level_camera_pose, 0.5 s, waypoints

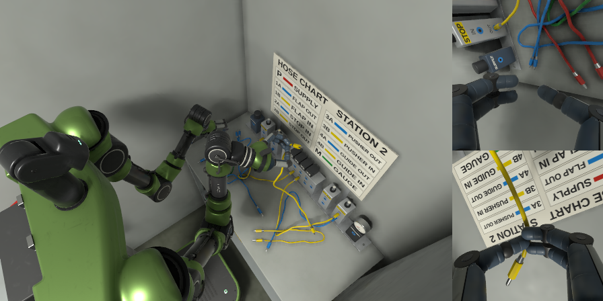R 120 761 479, 80 32 51, -43 -30 85, 0, tips 0 -7 128, 12 1 129, -12 4 131. L -134 1126 811, 53 77 35, -79 60 -11, 23, tips 0 21 130, 12 -20 130, -12 -20 131. Base. Camera 1277, -8 85 52, 100 10 0
R530690370580532551457470585000t500500500i500500500m500500500 L466782453553577535421560489023t500500500i500500500m500500500 B500500500

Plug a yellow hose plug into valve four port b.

R504685379580531552446498584000t500506496i500497498m500494497 L466782453554577535421560490023t500499500
